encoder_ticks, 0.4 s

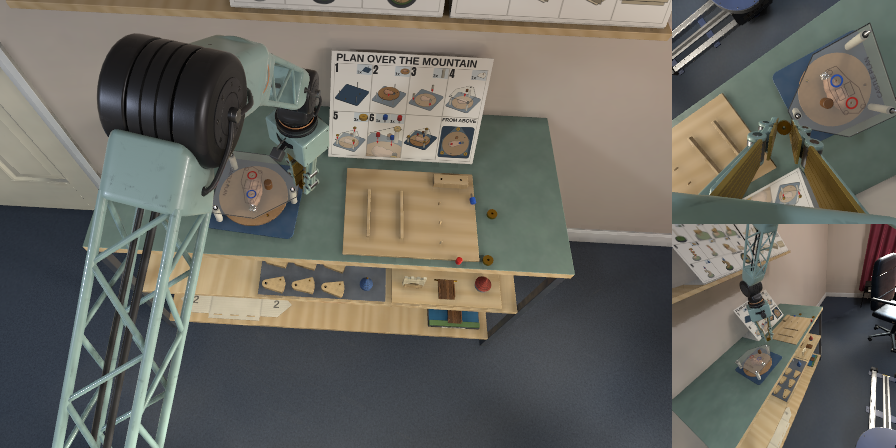R joints 12 52 88 -1 39 -150, 889 -181 946, 1 -1 -100, 65 76 -1, 25. Torso joints 224. Base. Camera 219 -289 2021, 46 2 -89, 6 -100 1
2180,2640,3052,2035,2495,339,25,224,0,0,2048

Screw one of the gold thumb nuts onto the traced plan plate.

2160,2647,3050,2050,2493,286,17,224,0,0,2048
